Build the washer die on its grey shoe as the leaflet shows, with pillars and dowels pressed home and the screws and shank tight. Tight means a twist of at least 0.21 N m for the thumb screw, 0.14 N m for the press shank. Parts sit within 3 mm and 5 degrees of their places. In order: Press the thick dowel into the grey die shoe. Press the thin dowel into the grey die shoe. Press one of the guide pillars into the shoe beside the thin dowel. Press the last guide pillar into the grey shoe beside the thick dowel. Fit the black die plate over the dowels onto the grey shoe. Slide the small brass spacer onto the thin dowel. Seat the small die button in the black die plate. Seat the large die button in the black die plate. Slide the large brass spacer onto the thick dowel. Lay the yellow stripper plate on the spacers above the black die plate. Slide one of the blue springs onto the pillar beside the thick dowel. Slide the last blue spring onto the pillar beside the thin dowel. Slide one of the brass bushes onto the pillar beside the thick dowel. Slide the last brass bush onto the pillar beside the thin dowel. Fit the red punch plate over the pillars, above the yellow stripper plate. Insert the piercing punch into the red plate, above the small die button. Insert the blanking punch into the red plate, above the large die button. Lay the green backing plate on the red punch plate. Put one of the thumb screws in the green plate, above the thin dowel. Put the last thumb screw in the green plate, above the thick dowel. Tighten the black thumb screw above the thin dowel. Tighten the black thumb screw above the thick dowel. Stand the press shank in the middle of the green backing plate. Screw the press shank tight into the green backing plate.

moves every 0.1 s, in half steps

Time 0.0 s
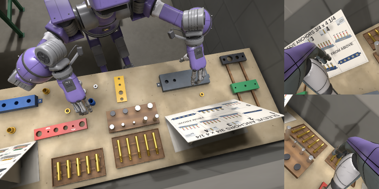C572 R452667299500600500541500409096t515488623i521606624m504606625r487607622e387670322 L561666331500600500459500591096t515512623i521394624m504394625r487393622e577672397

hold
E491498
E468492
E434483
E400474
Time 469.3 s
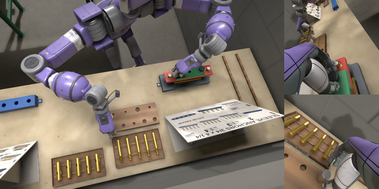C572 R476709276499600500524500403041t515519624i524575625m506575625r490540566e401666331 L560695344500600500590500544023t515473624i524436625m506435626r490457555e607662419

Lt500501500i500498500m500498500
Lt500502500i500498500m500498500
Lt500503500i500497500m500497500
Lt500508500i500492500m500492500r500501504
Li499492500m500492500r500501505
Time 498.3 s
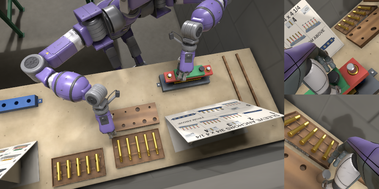C572 R476709276499600500524500403041t515519624i524575625m506575625r490540566e401666331 L560695343500600500497500600042t515482624i524425625m506425625r490460566e606649427

L498500501500466500500
L500500500500482500500
hold
L501502502500498500500
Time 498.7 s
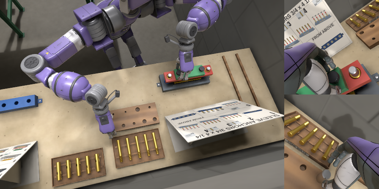C572 R476709276499600500524500403041t515519624i524575625m506575625r490540566e401666331 L560695343500600500475500597042t515482624i524425625m506425625r490460566e605646424

hold
L500500500
Lt500498500i500502500m500502500
Lt500496500i500504500m500504500
Lt500496500m500504500
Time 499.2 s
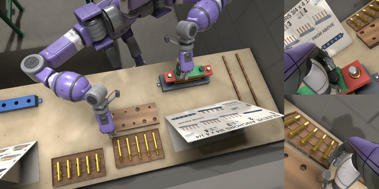C572 R476709276499600500524500403041t515519624i524575625m506575625r490540566e401666331 L560695344500600500475500597038t515480624i524427625m506427625r490460566e605646424

Lt500496500i500504500m500504500
Lt500497500i500504500m500504500
Lt500497500i500504500m500504500
Lt500497500i500504500m500504500
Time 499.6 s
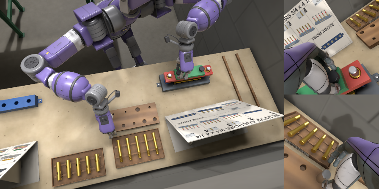C572 R476709276499600500524500403041t515519624i524575625m506575625r490540566e400666331 L560695344500600500475500597029t515476624i524432625m506432625r490460566e605646424

Lt500496500i500504500m500504500
Li500504500m500504500
Lt500501500i500504500m501504500
Lt500499500i499500500m501500500
Lt501486497i498505499m500505498r500500499
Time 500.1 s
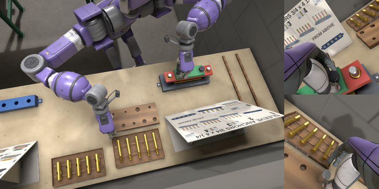C572 R476709276499600500524500403041t515519624i524575625m506575625r490540566e400666331 L560695343500600500475500597024t515475624i524436625m507436625r490460566e605646424

Lt502473491i498511496m499511495r500500497
Lt503465486i498516494m499516493
Lt503467486i498516494r500500497
L500498500500502500500t503467486i497517494m499516493r500500497
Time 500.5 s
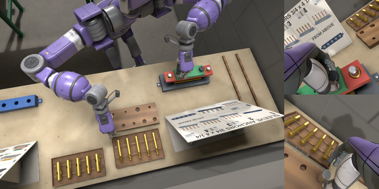C572 R476709276499600500524500403041t515519624i524575625m506575625r490540566e400666331 L560695344500600500475500597019t516471624i524436625m506437625r490460563e605646424

L500498500500506500500
L502500499500512500500r500500497
L502500499500518500500
L502500499500524500500r500499497
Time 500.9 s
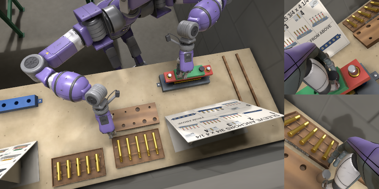C572 R476709276499600500524500403041t515519624i524575625m506575625r490540566e400666331 L560695344500600500483500599019t517471624i523436625m505437625r490460559e606647426

L501500497500530500500
L499498498500532500500
L500498500500534500500t499467486r500499499
L500500500500534500500
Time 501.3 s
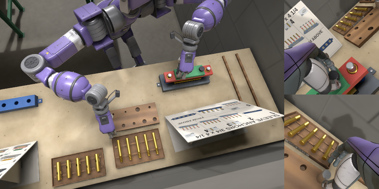C572 R476709276499600500524500403041t515519624i524575625m506575625r490540566e401666331 L560695344501600500504500600019t519471624i523436625m505439625r490458557e607650428

L500500500498534501500e504510511
L498500501498534501500t497467486m501513494r500499499
L498500501500532500500
L497500499501530502500t495467486
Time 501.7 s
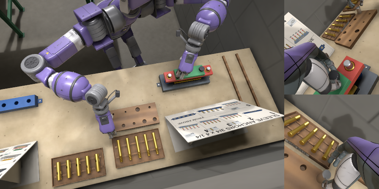C572 R476709276499600500524500403041t515519624i524575625m506575625r490540566e401666331 L560695344500600499525500597019t520471624i523435625m505439625r490457556e608653430

L498500501501524502500
L496500501500518500500
Lt494467486
hold
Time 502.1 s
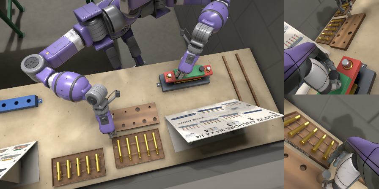C572 R476709276499600500524500403041t515519624i524575625m506575625r490540566e401666331 L561695343500600499539500592019t520471624i523435625m506439625r490457556e608654430

Lt493467486
hold
Lt492468486
L496500501500506500500
L496500501502510499500
L498500501502512499500t491468486
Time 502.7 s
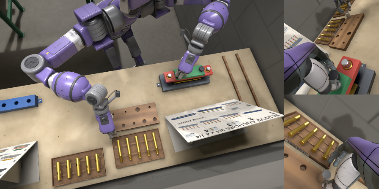C572 R476709276499600500524500403041t515519624i524575625m506575625r490540566e400666331 L561695343500600500541500591019t519471624i523435625m506439625r490457556e608655429

L498500501500516500500
L496500501500518500500
L496500501500518500500
L496500500500514500500
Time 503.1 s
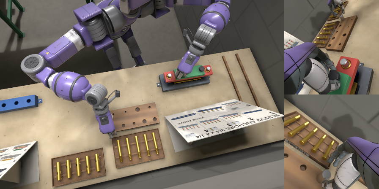C572 R476709276499600500524500403041t515519624i524575625m506575625r490540566e400666331 L561695343500600499550500586019t518471624i523435625m506439625r490457556e609656429

L496500501501512502500t491468485i499519493
hold
L496500501502504499500
Lt498470487i497517494
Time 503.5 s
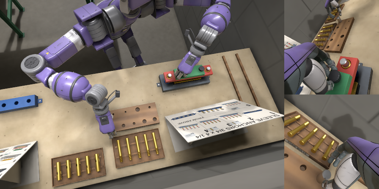C572 R476709276499600500524500403041t515519624i524575625m506575625r490540566e400666331 L560695343500600499554501584000t503456618i525438625m506443623r490457556e609657428

Lt515481493i496518494m499512494
Lt514489497
Lt511490497
Lt508500501i498508497m500506497r500501502
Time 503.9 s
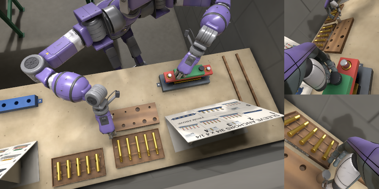C572 R476709276499600500524500403041t515519624i524575625m506575625r490540566e400666331 L560695342500600499555501584000t504448615i524440625m506442624r490457556e609657428

Lt506518507i499495500m500493501r500501505
L499502509t510532509i500486500m500485501r500503507
Lt510536509i500485500m500485501r500502507
Lt512540508r500501505
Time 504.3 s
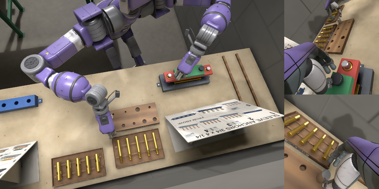C572 R476709276499600500524500403041t515519624i524575625m506575625r490540566e401666331 L560694342500600499555501584025t505466621i524426625m506427625r490460564e608656428

Lt514537505m500496500r500500503
Lt511518501m500498500
Lt501498500
Lt497490500i500501500
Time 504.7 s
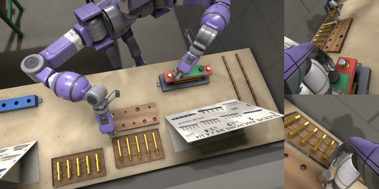C572 R476709276499600500524500403041t515519624i524575625m506575625r490540566e401666331 L560695344500600500555500584051t518490624i524424625m506425625r490460566e609657428

Lt496490500
hold
hold
L499500498500492500500t500499500
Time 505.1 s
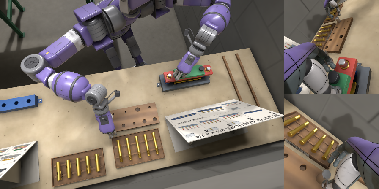C572 R476709276499600500524500403041t515519624i524575625m506575625r490540566e400666331 L560695344500600500554500584043t515482624i524425625m506425625r490460566e609657428

L499500498500482500500e498486507
L500500500500472500500
L501500502500464500500
L500500500500456500500
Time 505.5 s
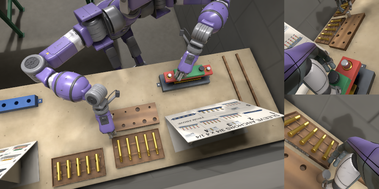C572 R476708276499600500524500403041t515519624i524575625m506575625r490540566e401667331 L560695343500600500535500594042t515482624i524425625m506425625r490460566e608654429

L500500500500452500500
L500502500500454500500
L499502498500458500500
L499500498500468500500
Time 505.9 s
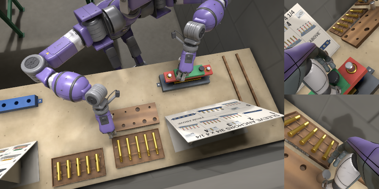C572 R476709276499600500524500403041t515519624i524575625m506575625r490540566e401667331 L560696343500600500507500600042t515482624i524425625m506424625r490460566e607651428

L500500500500476500500e493484494
hold
L500500500499496498500
L500500500
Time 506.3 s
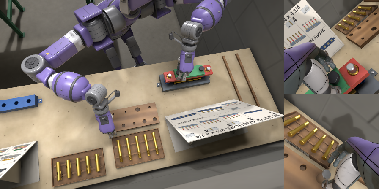C572 R476708276499600500524500403041t515519624i524575625m506575625r490540566e401667331 L560696343500600500496500600042t515482624i524425625m506424625r490460566e606648428

hold
Lt500498500i500502500m500502500
L501500502t500497500i500501500m500501500
Lt501486498i499506500m500506499r500500498
L499500503t500497500i500502500m500503500r500500501
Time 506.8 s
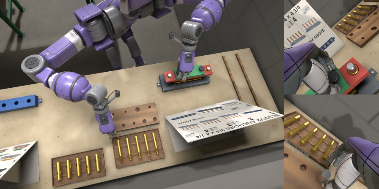C572 R476709276499600500524500403041t515519624i524575625m506575625r490540566e401667331 L560696344500600500496500600031t516474623i524429625m506428625r490460565e606648428

Lt501490499i499505500m500506499r500500499
Lt500504501i500499501m500500501r500500501
hold
Lt499505501
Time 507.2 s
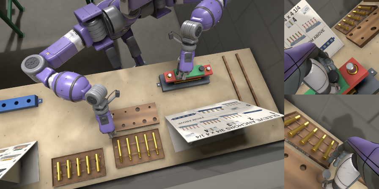C572 R476709276499600500524500403041t515519624i524575625m506575625r490540566e401667331 L560695344500600500496500600032t515477624i523430626m506429625r490460566e606648428

Lt499498500i500503500m500503500
Lt500491500i500509500m500509500
Lt500494500i500505500m500504500
Lt501486497i499507498m500506498r500500499
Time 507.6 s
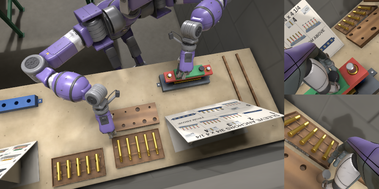C572 R476709276499600500524500403041t515519624i524575625m506575625r490540566e401667331 L560695344500600500496500600023t515473625i523435626m506435626r490460566e606648428

Lt503474491i499511496m500510495r500500497
Lt504466486i498516494m499515493
Lt504468486m499514493r500500497
Lt504467486i497518494m499516493r500500497
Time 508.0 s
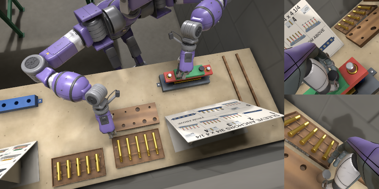C572 R476708276499600500524500403041t515519624i524575625m506575625r490540566e401667331 L560696344500600500496500600019t515470624i524436625m505436624r490460562e606648428

L501500497500504500500r500500497
L501500497500508500500r500500497
L499500498500514500500t504466485r500499497
L500500500500518500500
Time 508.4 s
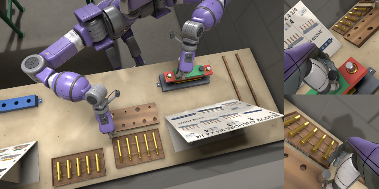C572 R476708276499600500524500403041t515519624i524575625m506575625r490540566e401667331 L560696344500600500501500600019t516471624i523436625m505437624r490460559e607649428

L500500500500522500500
L500500500500524500500t502466485i498518493m501514494r500499498
L499500498500524500500
L497500499500522500500
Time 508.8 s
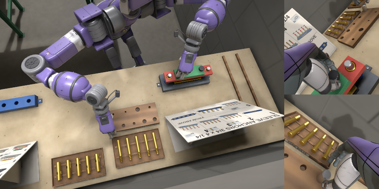C572 R476709276499600500524500403041t515519624i524575625m506575625r490540566e401667331 L560696344501600500519500598019t519471624i524436625m506438624r490458556e608651430

L497500499500518500500t498466485m500513494r500499499
L496500500500514500500
hold
L496500501501504502500t495466485m499511495
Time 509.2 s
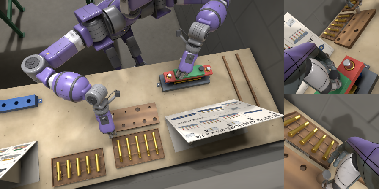C572 R476709276499600500524500403041t515519624i524575625m506575625r490540566e401667331 L561696344501600500526500597019t521471624i523435625m506439624r490457556e608653430

hold
Lt494466485
Lt495474490i498514495m500509496
Lt498491498i499505499m500503499
Lt501501500i500499500m501500500
Lt500501500i500499500m501499500
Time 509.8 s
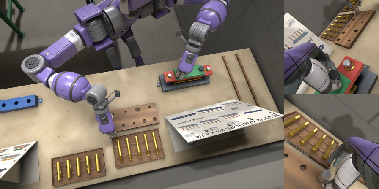C572 R476709276499600500524500403041t515519624i524575625m506575625r490540566e401667331 L560695344500600500526500596021t521472625i523434626m505438625r490457556e608653430

Lt500501500i500498500m500498500
Lt500502500i500498500m500498500
Lt499505500i500495500m500495500r500501502
Lt497510500i500491500m500488500r500501505
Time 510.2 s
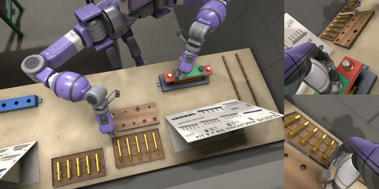C572 R476709276499600500524500403041t515519624i524575625m506575625r490540566e401667331 L560696344500600500527500596030t520476625i523430626m506432625r490458557e608653430

Lt496507500m500490500r500501505
Lt496504500i500496500r500501506
Lr500501505
Li500501500m501500501r500501504
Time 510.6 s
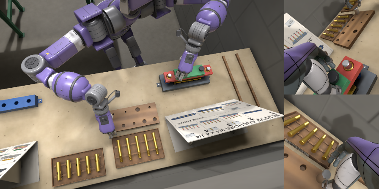C572 R476709276499600500524500403041t515519624i524575625m506575625r490540566e401667331 L560696344500600500527500596043t516482625i523424626m506424625r490459563e608653430

Lt499500500
Lm500501500r500500501
Lr500500501
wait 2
L500486500
L500472500e496482501
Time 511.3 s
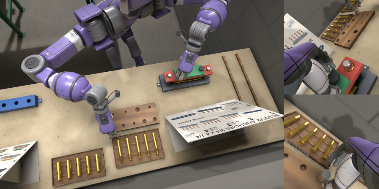C572 R476709276499600500524500403041t515519624i524575625m506575625r490540566e401667331 L560695344500600500527500596042t515482625i523425626m506425625r490460566e608653430

L503458501e495476504
L508452503
L525458514498502501500
L544468524496502501500
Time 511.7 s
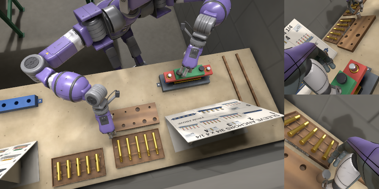C572 R476709276499600500524500403041t515519624i524575625m506575625r490540566e401666331 L563685346500600499527501596042t515482625i523425626m506425625r490460566e607649432

L568482538496504501500
L584490545494504502500
L591494551494504502500e507530583
L588494554494504500500e501526579
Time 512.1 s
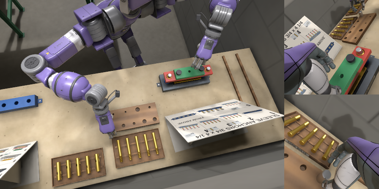C572 R476709276499600500524500403041t515519624i524575625m506575625r490540566e401667331 L580683355498600495530505595042t515482625i523425626m506425625r490460566e610655446

L586494557494504500500e498528572
L589494558494504502500e495530571
L588498554493504503500e492526561
L586500550493504503500
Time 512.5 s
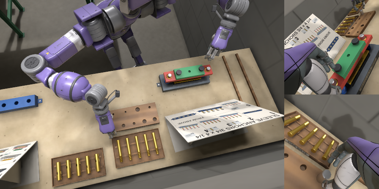C572 R476709276499600500524500403041t515519624i524575625m506575625r490540566e401667331 L598682366496599489533511594042t515482625i523425626m506425625r490460566e609661461

L586500550493506503500
L589504551491506504500
L585506553491506504500
L581506554491506504500
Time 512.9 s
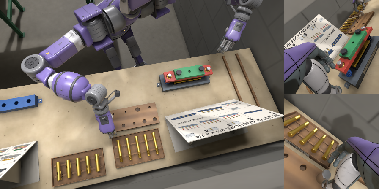C572 R476708276499600500524500403041t515519624i524575625m506575625r490540566e401667331 L615683376493598483536518591042t515482625i523425626m506425625r490460566e607665469

L574504553491506504500
L565504546493504503500
L547504533496504501500
L531502520498502501500
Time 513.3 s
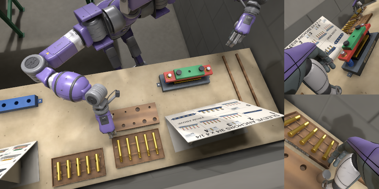C572 R476709276499600500524500403041t515519624i524575625m506575625r490540566e401667331 L627683385490597478539524589042t515482625i523425626m506425625r490460566e606667472

L514500509
L506500504500500500500
hold
hold
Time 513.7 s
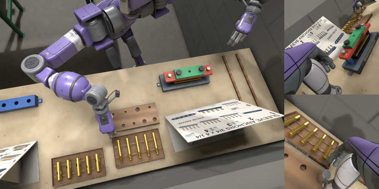C572 R476709276499600500524500403041t515519624i524575625m506575625r490540566e401667331 L629683386490597478539524589042t515482625i523425626m506425625r490460566e606667472

R500508500
R500514500t500504500i500498500m500498500
R501520502t500501500
R501520502t500503500
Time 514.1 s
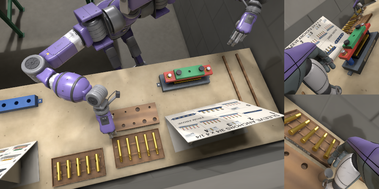C572 R476712276499600500524500403038t516521624i524573625m506574625r490540566e400667331 L629683386490597478539524589042t515482625i523425626m506425625r490460566e606667472

R501520502t500508499i500496500m500496499r500500498
R498518501t500501500i500499500m500499500r500500501
Rt500506499i500497499m500496499r500500499
Rt499496501i500501500m500501501r500500501
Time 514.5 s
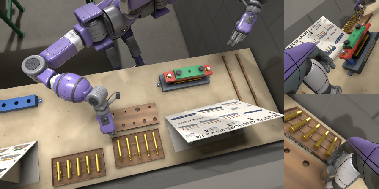C572 R476714276499600500524500403029t516526623i524570625m506570624r490540565e400668331 L629683386490597478539524589042t515482625i523425626m506425625r490460566e606667472

hold
R502500499
Rt500502500i500498500m500497500
Rt500509500i500492500m500491500
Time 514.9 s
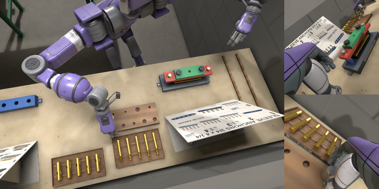C572 R476714276499600500524500403032t515523624i524570625m506570625r490540566e400668331 L629683386490597478539524589042t515482625i523425626m506425625r490460566e606667472

Rt500512500i500489500m500488500
Rt500508500m500495500
Rt501504499i500501500m500499499
Rt501508497i499500499m500497497r500500497
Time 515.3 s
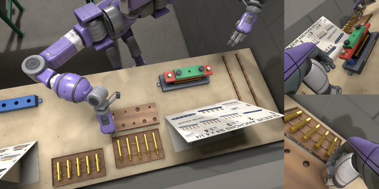C572 R476714276499600500524500403020t515529625i524563625m506565626r490540566e400668331 L629683386490597478539524589042t515482625i523425626m506425625r490460566e606667472

Rt501510496m500495497
Rt500506498m500496498r500500497
Rt500507498i500496499m500494498r500500497
hold
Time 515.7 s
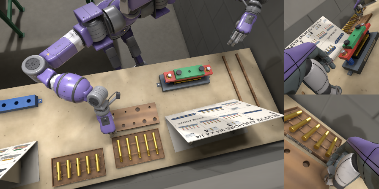C572 R476714276499600500524500403019t515531624i523564625m506565625r490540562e400668331 L629683386490597478539524589042t515482625i523425626m506425625r490460566e606667472

Rr500500497
R500498500
R498488501r500501497
R498478501
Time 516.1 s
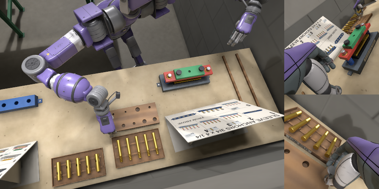C572 R476713276499600500524500403019t515530624i524564625m507564625r490541558e400668331 L629683386490597478539524589042t515482625i523425626m506425625r490460566e606667472

R500472500
R502468499r500501498
R503458501t500509498m499494498
R504450505t500510498i499496499m499493498r500501499
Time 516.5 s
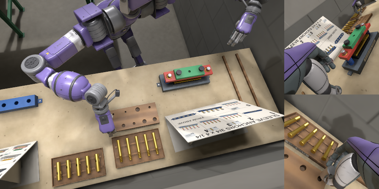C572 R476707276499600500524500403019t515530624i524563625m506564625r490542556e401667331 L629683386490597478539524589042t515482625i523425626m506425625r490460566e606667472

R508440510t500512497i499495499r500501500
R514436514500498500500
R529440519500492500500
R543448528501486502500
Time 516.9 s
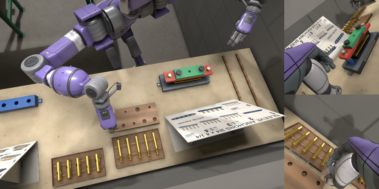C572 R480694280500600500528500404018t515531624i524563625m506564625r490543556e403664329 L629683386490597478539524589042t515482625i523425626m506425625r490460566e606667472

R562458543501480502500
R577466554500476500500
R583470560500474500500
R588470560500472500500
